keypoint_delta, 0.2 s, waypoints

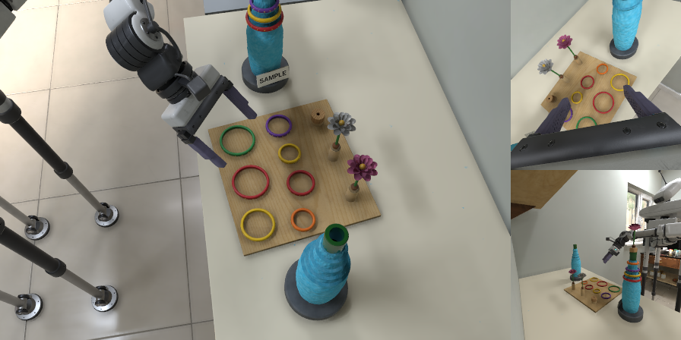R -56 625 405, 61 75 -27, -49 9 -87, 97. Camera 817, -3 88 48, 100 3 0

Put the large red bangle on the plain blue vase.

R504518495493502516526490509
